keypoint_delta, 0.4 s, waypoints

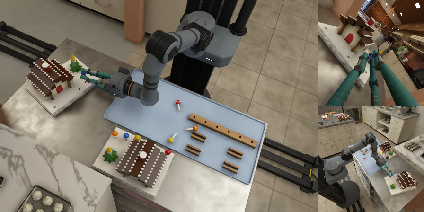R -237 918 708, -91 11 39, -10 -99 5, 22. Base. Camera 1008, 7 85 52, 100 -8 0

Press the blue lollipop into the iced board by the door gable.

R498511502499493500501511500 B500500500
